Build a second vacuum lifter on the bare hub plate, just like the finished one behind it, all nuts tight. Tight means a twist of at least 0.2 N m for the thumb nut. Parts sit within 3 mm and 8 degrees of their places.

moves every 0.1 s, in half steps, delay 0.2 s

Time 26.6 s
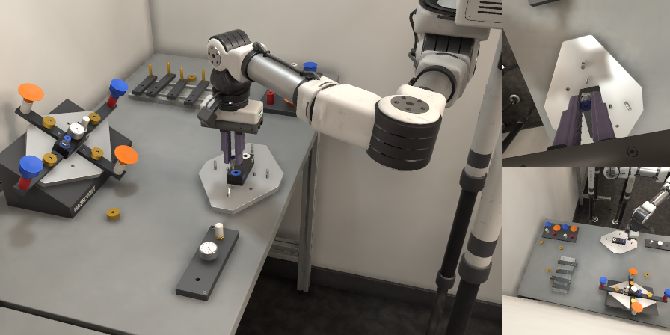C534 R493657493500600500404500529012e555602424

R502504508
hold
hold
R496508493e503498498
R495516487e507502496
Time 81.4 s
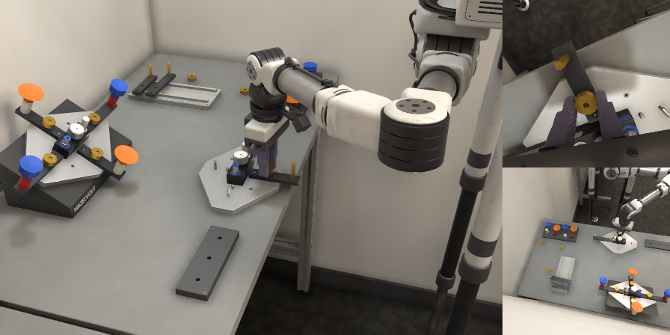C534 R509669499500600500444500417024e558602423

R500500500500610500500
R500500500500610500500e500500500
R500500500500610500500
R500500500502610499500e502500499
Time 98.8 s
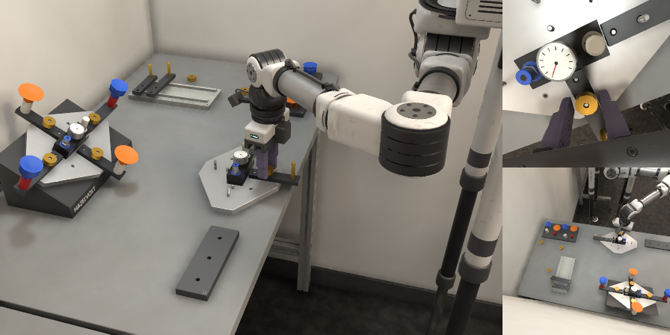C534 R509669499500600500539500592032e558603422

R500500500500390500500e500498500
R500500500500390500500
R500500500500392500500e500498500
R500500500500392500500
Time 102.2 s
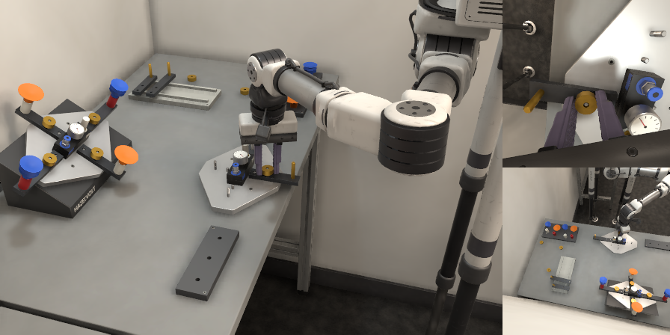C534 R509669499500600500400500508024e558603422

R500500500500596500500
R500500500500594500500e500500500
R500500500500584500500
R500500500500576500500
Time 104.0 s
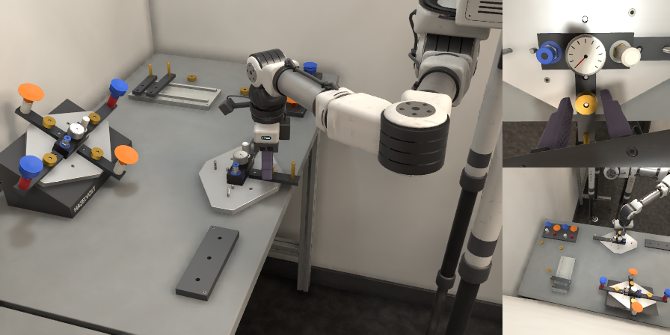C534 R509669499500600500508500600035e558603422

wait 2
R499480503500498500500
R497458511500492500503
R495450538500470500500
R491456568500446500500e439462534
R487470591500432500500
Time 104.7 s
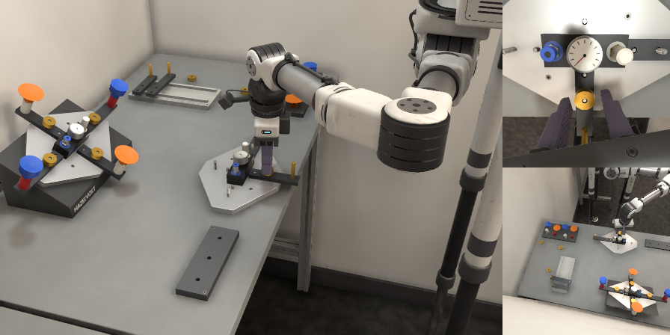C534 R509665500500600500505500600035e557601423

R485482604500426500503
R485490609500424500500
R486496610500422500500e409476586
R484500611500422500500e417474591
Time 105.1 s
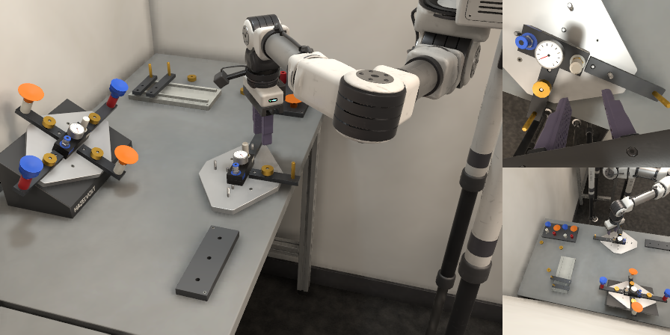C534 R507658519500600500460500592038e541594434

R483500610500424500500e424480596
R483500610500424500500e432486598
R484500611500422500500e440488603
R486500610501422502500e450490604
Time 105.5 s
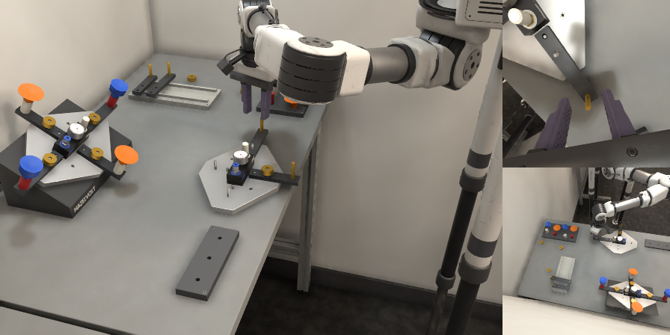C534 R504657545500600500413500549038e519589459

R486500610501422502500e459488603
R483500610500424500500
R483500610500424500500
R486504610501422502500e480500607
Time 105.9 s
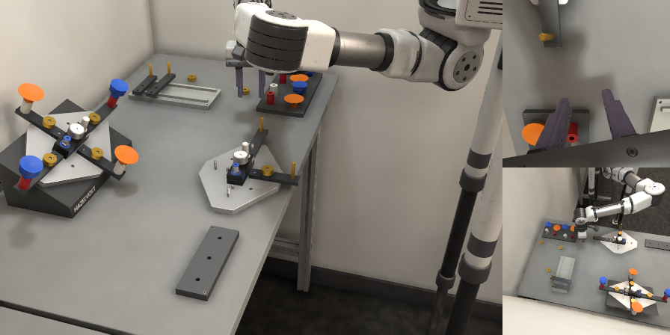C534 R501657567500600500400500500038e511587477

R485510609501424502500e487500608
R484520600501428502500e492510600
R486534587501432502500e496516588
R491542559501444502500
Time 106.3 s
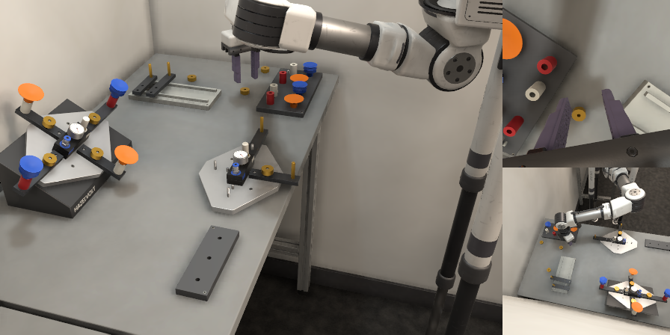C534 R498659593500600499419500441038e506588506

R495540531503460501500
R497526511502478499500
hold
hold
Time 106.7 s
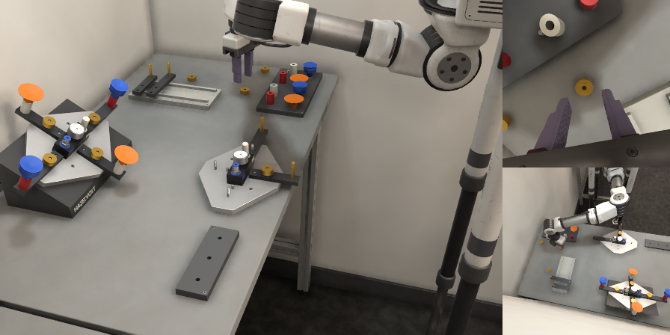C534 R497666604500600500445500417038e506591515

hold
R504518495
R509534492
R507538496
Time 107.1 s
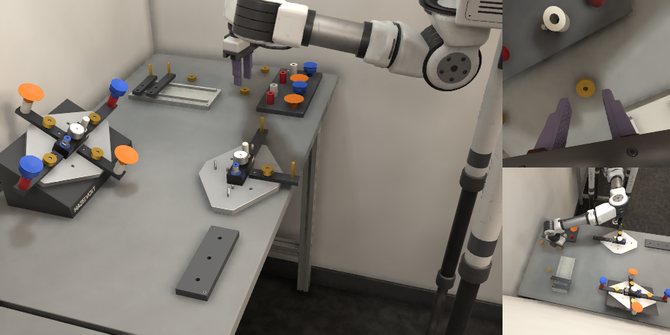C534 R497668604500600500447500415038e505593515

R502530499
R502518499e500500504
Re501494502
hold
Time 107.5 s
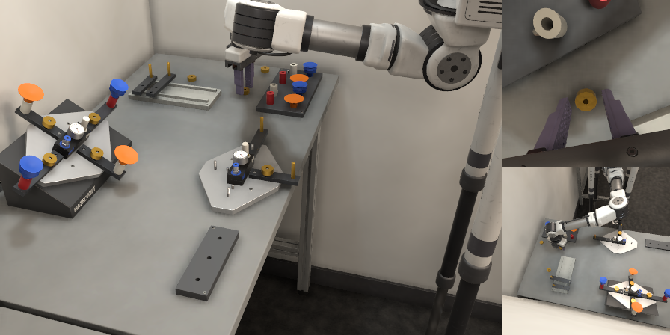C534 R498674604500600500447500415038e505596515

R500498500500500500461
hold
hold
hold
hold
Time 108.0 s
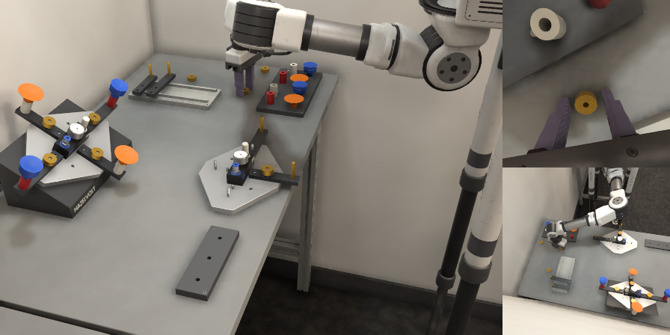C534 R498675603500600500447500415038e505595515

hold
hold
hold
R500480496500496500500
R499458487500488500500
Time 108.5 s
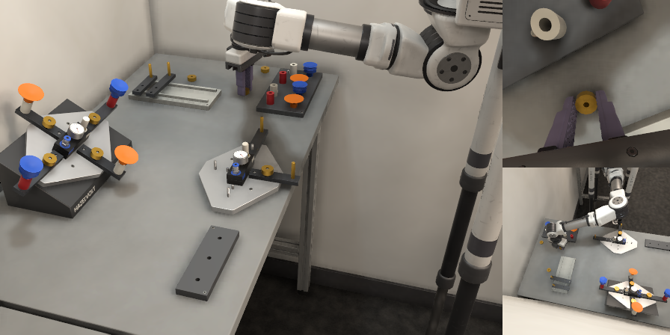C534 R498675603500600500447500415024e505595515

R502444464500468500500
R504446435500446500500e508452435
R507454413500430500500e513446416
R507466398500424500500e520448404
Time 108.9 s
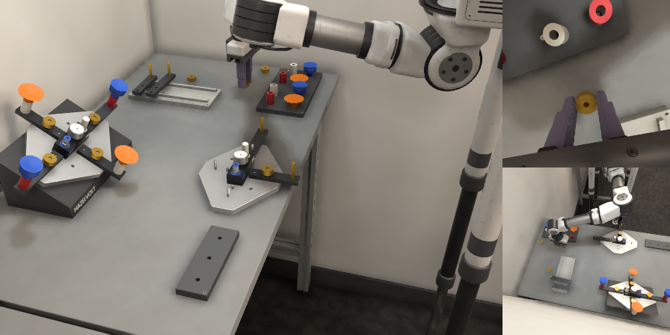C534 R498666598500600500463500407024e505591510

R508476391499422498500e522470396
R507484389499422498500e524496391
R506488388499422498500e530496394
R507488389499422498500e536506391
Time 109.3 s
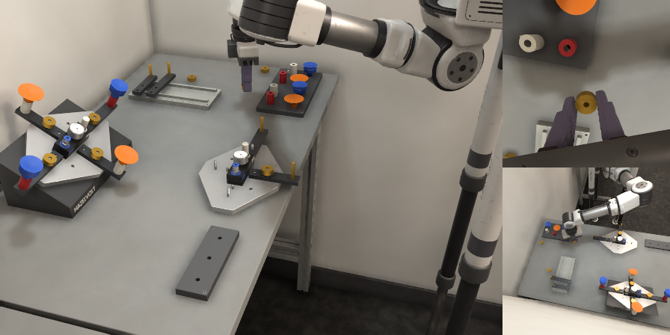C534 R499659573500600500525500403024e510581484

R508486388499422498500e545504395
R508490388499424498500
R507492389499424498500e560504402
R507496389500422500500e565514406
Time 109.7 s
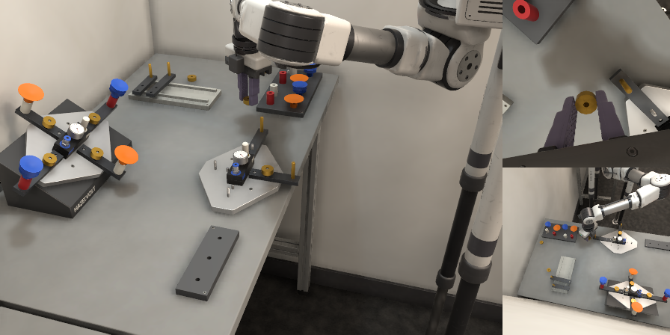C534 R501656549500600500574500433024e520580461

R505506395498426501500
R505516406497432499500
R505528434499446498500
R504536463500460500500
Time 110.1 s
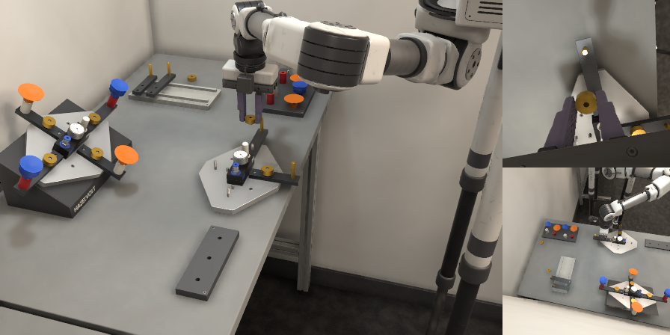C534 R501657529500600500597500476024e531582446

R501526486500478500500
R500508496
hold
hold
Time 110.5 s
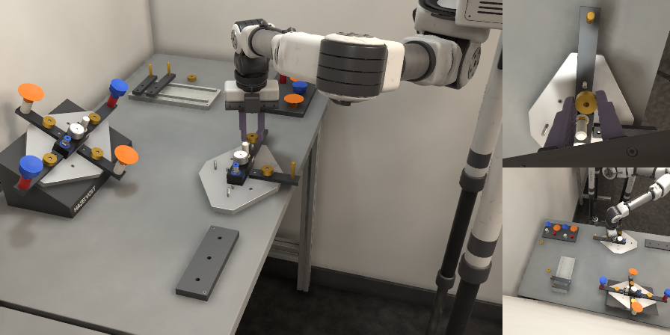C534 R502662521500600500600500501024e537583439

R499506510
R500514519
R499516514
R500512504
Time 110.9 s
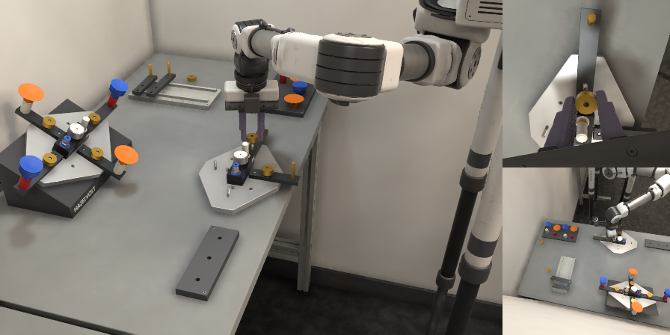C534 R502663523500600500600500501024e537584440

R500514500
R500514500
R500510500
hold
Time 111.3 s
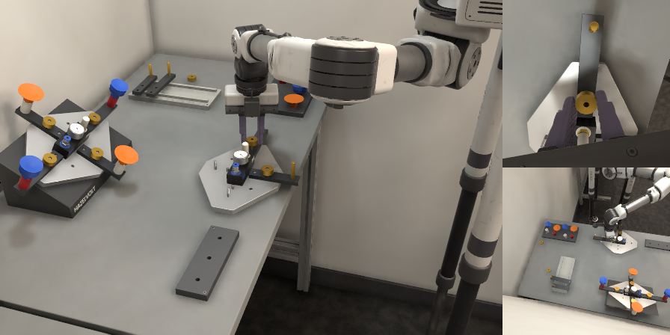C534 R502666524500600500600500501024e534585441

hold
hold
R500504500e499494503
R500508500500506500500
R500506500500544500500
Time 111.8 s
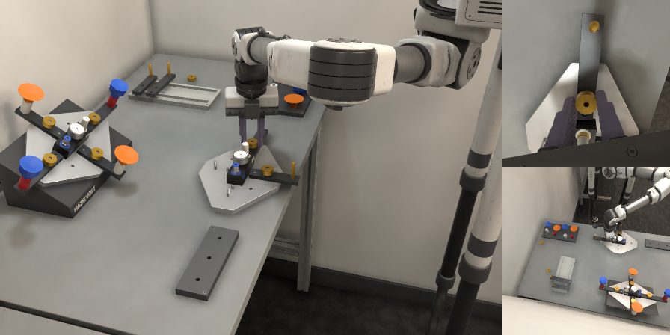C534 R502668524500600500600500501024e534586441

R499504498500586500500e500512496
R499504498500608500500
R499502498500612500500e500514496
R499502498500612500500
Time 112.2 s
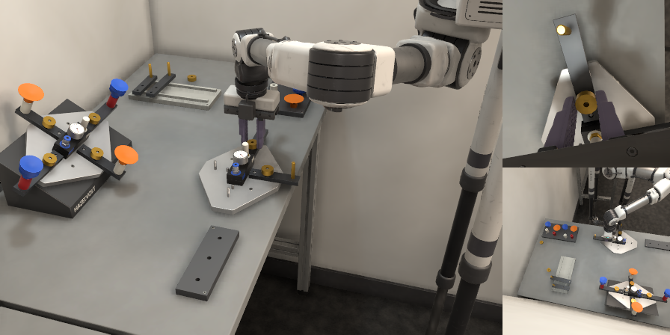C534 R502668524500600500592500460024e534587441

R499502498500610500500e499512498
R499502498500610500500
R499502498500612500500e499510498
R499502498501612502500
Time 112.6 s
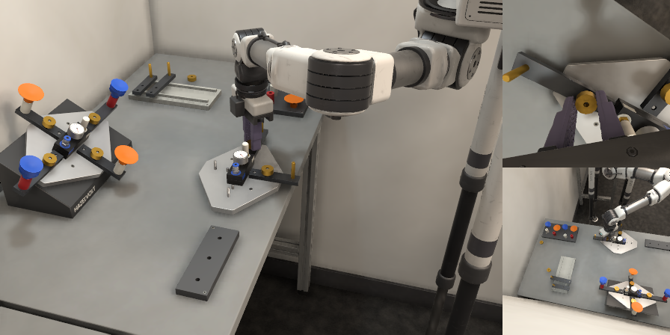C534 R502668524500600500533500406024e534590441

R499502498501612502500e501512497
R499502498500612500500
R500502500500610500500e498510501
R500502500500610500500
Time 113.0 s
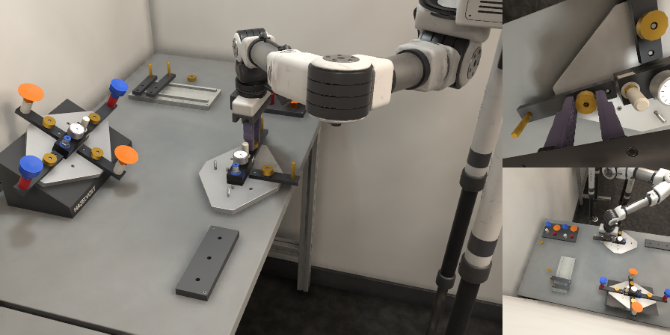C534 R502668524500600500444500417024e533593440

R500502500500610500500e501508497
R500502500500610500500
R500502500500610500500e501506497
R500502500500610500500
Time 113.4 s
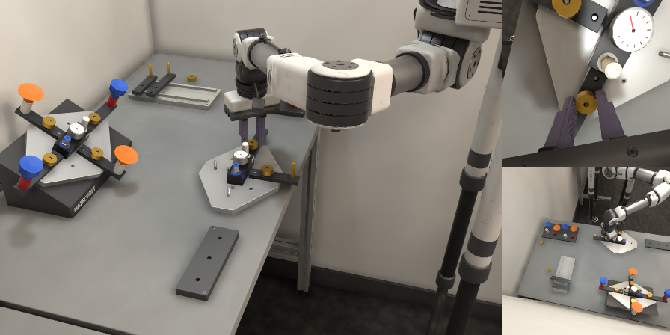C534 R502668524500600500401499485024e534595439

R500502500500610500500e501508497
R500502500500610500500
R500502500500610500500e501506497
R500502500500610500500
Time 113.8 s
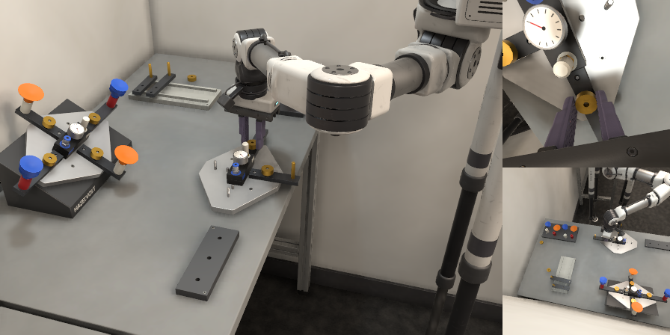C534 R502668524500600500421500562024e534597439

R500502500500610500500e501506497
R500502500500610500500
R500502500500610500500e501506497
R500502500500612500500
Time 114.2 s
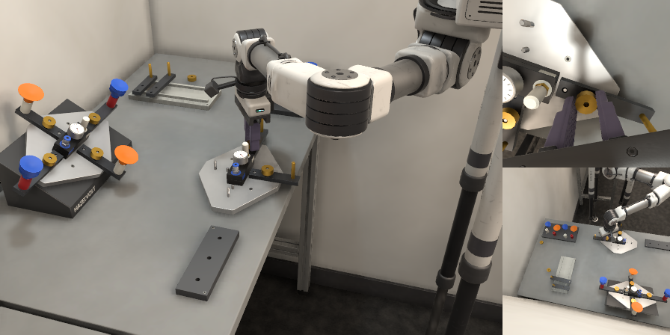C534 R502668524500600500492500600024e533598439

R500502500500612500500e500502500
R500502500500610500500
R500502500500602500510
R500502500500564500507
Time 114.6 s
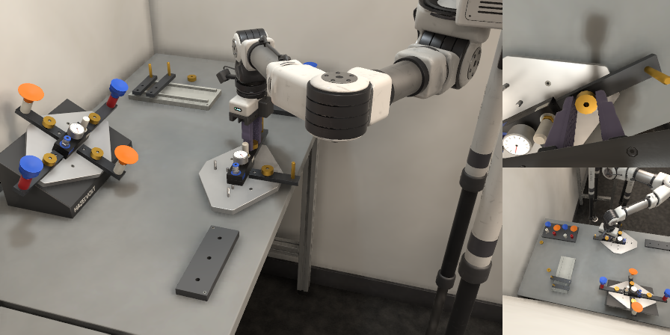C534 R502668524500600500560500580024e533599439

R500502500500524500500
Re500494500
hold
hold
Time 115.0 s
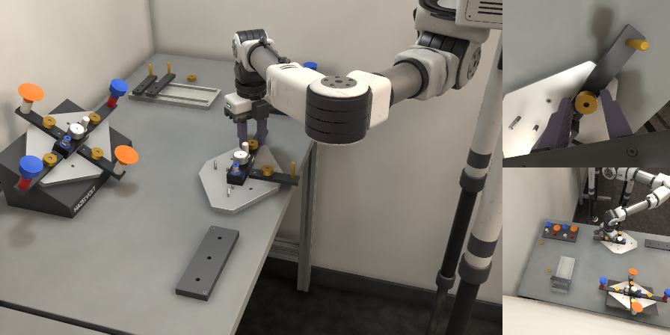C534 R502668524500600500586500551034e533600439

R500500500
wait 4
R500500500500454500500
R500500500500408500500e499496503
R500500500500392500500
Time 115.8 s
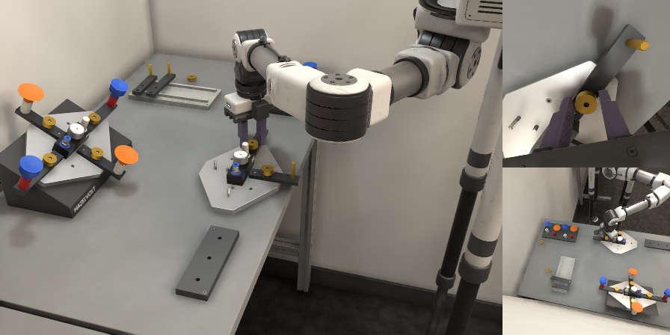C534 R502668524500600500584500554031e533600439

R500500500500390500500e499492503
R500500500500390500500
R500500500500390500500e499492503
R500500500500390500500
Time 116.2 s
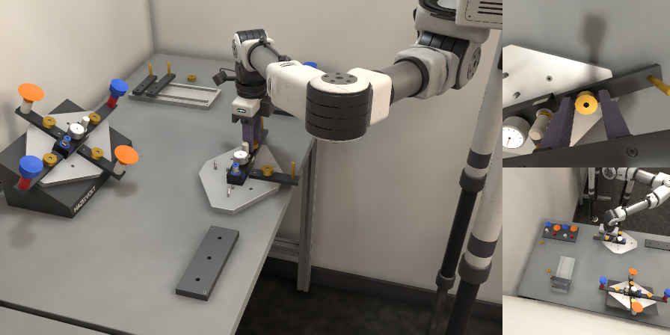C534 R502668524500600500519500598031e533598439

R500500500500390500500e499492503
R500500500500390500500
R500500500500390500500e499492503
R500500500500390500500
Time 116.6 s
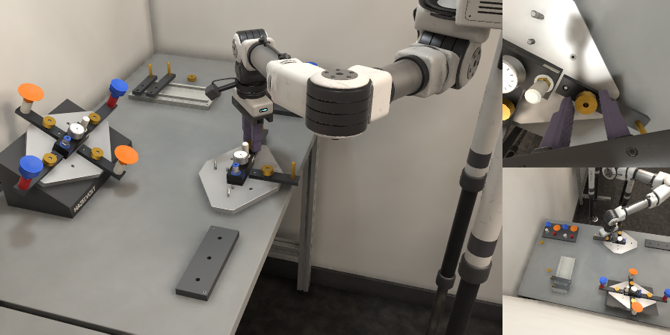C534 R502668524500600500450500586031e533597439

R500500500500390500500e499490503
R500500500500390500500
R500500500500390500500e499490503
R500500500500390500500
